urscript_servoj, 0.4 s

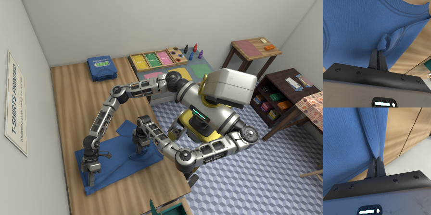R joints 67 39 -81 66 -81 38 -156, 632 -174 28, 47 51 -72, 1 81 58, 3. L joints 79 -21 -103 76 -111 93 -96, 344 -146 29, 27 19 -94, 24 94 26, 4. Torso joints 383. Base. Camera 686 162 1028, -52 -34 -78, -69 71 15
servoj([1.1711, 0.6736, -1.4155, 1.1517, -1.4193, 0.6592, -2.7164]) # right
rq_move(247) # right
servoj([1.3849, -0.3735, -1.7952, 1.3322, -1.9436, 1.6219, -1.6676]) # left
rq_move(247) # left
set_torso([0.383])
set_base([0.000, 0.000, 0.0000])

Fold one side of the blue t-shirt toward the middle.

servoj([1.2037, 0.6848, -1.4634, 1.1829, -1.4960, 0.6636, -2.6106]) # right
rq_move(254) # right
servoj([1.3771, -0.3289, -1.7718, 1.3880, -1.9581, 1.5552, -1.6697]) # left
rq_move(249) # left
